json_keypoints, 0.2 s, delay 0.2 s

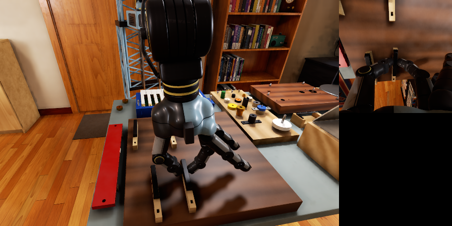R 896 -233 34, 3 10 -100, 31 94 10, 7, tips 0 -17 176, 30 124 158, 0 13 178, -30 121 161. Camera 1136 -387 337, -78 37 -51, 42 91 1
{"arm": {"points": [892.5, -244.6, 153.7, 891.5, -245.8, 33.0, 899.9, -220.6, 35.6], "thumb": [0.0, -17.0, 175.7], "index": [30.3, 123.7, 157.7], "middle": [0.0, 12.9, 177.9], "ring": [-30.3, 120.6, 160.6]}}

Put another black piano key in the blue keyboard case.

{"arm": {"points": [892.7, -244.6, 161.4, 892.7, -242.6, 41.0, 899.0, -223.8, 42.9], "thumb": [0.0, -5.4, 171.3], "index": [30.3, 110.6, 168.2], "middle": [0.0, -3.5, 170.5], "ring": [-30.3, 109.5, 168.6]}}
